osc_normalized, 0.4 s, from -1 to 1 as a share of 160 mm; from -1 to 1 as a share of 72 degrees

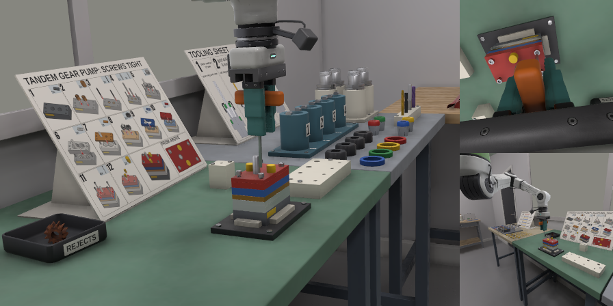R 649 -185 1011, 0 0 -100, 42 91 0, 21. Base. Camera 612 724 1169, 10 -97 -21, -99 -8 -6

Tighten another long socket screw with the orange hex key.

[-0.002, -0.022, 0.001, -0.002, 0.000, 0.670, 1.00, 0.000, 0.000, 0.000]
